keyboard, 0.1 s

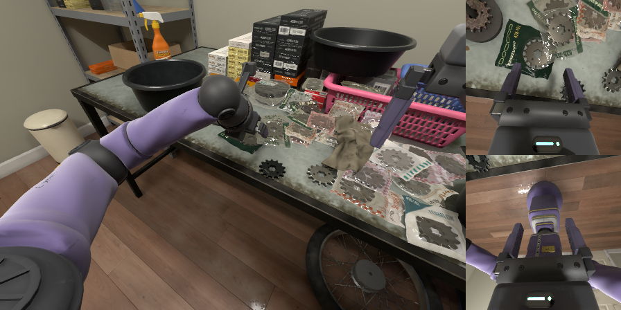R 184 116 134, 0 100 0, 83 0 -55, 68. L 39 261 374, 33 73 59, 87 1 -49, 68. Camera 329, 0 68 73, 100 0 0

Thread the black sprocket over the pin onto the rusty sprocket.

L> d12 f1 s17 e3
